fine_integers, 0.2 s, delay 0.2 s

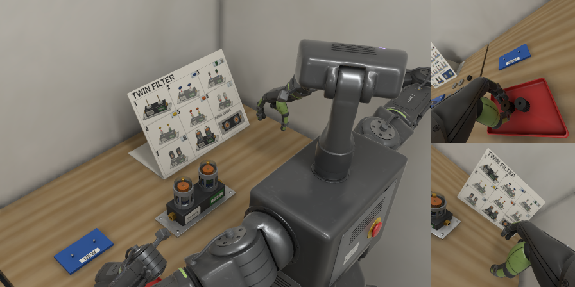R 407 -360 1023, 0 0 -100, 100 -2 0, 67, tips 15 6 125, 24 88 126, 6 88 125, -10 40 66, -21 39 59. L 368 278 857, 1 0 -100, -94 -34 -1, 20, tips 15 -29 124, 24 -64 125, 6 -64 125, -10 -42 56, -22 -42 51. Base. Camera -261 610 1862, 53 -57 -62, -73 -69 1
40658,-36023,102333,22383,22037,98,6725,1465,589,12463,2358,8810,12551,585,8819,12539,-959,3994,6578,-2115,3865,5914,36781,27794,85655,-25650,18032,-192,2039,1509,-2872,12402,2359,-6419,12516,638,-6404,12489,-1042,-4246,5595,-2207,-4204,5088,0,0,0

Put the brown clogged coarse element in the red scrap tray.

40653,-36034,102336,22390,22040,111,6716,1457,620,12463,2353,8792,12551,582,8855,12538,-964,3994,6581,-2049,3883,5914,36826,27752,85634,-25646,18037,-211,2795,1495,-2369,12389,2396,-6837,12509,639,-6821,12497,-1017,-4232,5619,-2138,-4119,5153,2,-6,-1
